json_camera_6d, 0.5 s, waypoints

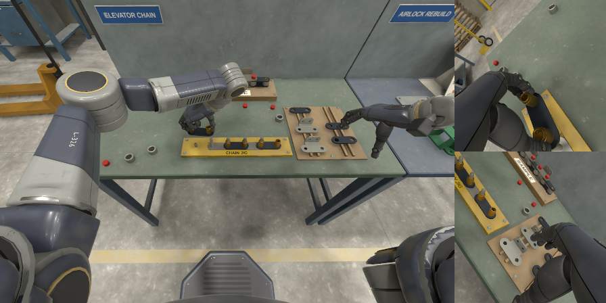R 368 -36 509, 0 58 82, -43 -74 52, 96, tips 15 -12 123, 21 106 124, 4 106 125, -13 107 122, -28 104 102. L -99 -86 653, 0 58 82, 99 10 -7, 75, tips 16 -1 125, 25 -91 125, 5 -90 125, -10 -43 56, -22 -42 51. Base. Head 0 54. Camera 1436, 0 -58 -81
{"right": {"position": [0.368, -0.036, 0.509], "rotation": [-0.902, 0.352, -0.249, -0.431, -0.735, 0.523], "gripper": 0.096, "thumb": [0.015, -0.012, 0.123], "index": [0.021, 0.106, 0.124], "middle": [0.004, 0.106, 0.125], "ring": [-0.013, 0.107, 0.122], "little": [-0.028, 0.104, 0.102]}, "left": {"position": [-0.099, -0.086, 0.653], "rotation": [0.126, -0.809, 0.574, 0.992, 0.102, -0.073], "gripper": 0.075, "thumb": [0.016, -0.001, 0.125], "index": [0.025, -0.091, 0.125], "middle": [0.005, -0.090, 0.125], "ring": [-0.010, -0.043, 0.056], "little": [-0.022, -0.042, 0.051]}, "base": [0.000, 0.000, 0.000], "head": [0.000, 0.948]}

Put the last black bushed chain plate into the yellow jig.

{"right": {"position": [0.368, -0.035, 0.509], "rotation": [-0.902, 0.352, -0.248, -0.431, -0.735, 0.523], "gripper": 0.096, "thumb": [0.015, -0.012, 0.123], "index": [0.021, 0.106, 0.124], "middle": [0.004, 0.106, 0.125], "ring": [-0.013, 0.107, 0.122], "little": [-0.028, 0.104, 0.102]}, "left": {"position": [-0.090, -0.070, 0.649], "rotation": [-0.008, -0.816, 0.578, 1.000, -0.005, 0.006], "gripper": 0.059, "thumb": [0.016, -0.022, 0.125], "index": [0.021, -0.080, 0.126], "middle": [0.008, -0.081, 0.124], "ring": [-0.011, -0.042, 0.056], "little": [-0.021, -0.041, 0.052]}, "base": [0.000, 0.000, 0.000], "head": [0.000, 0.948]}
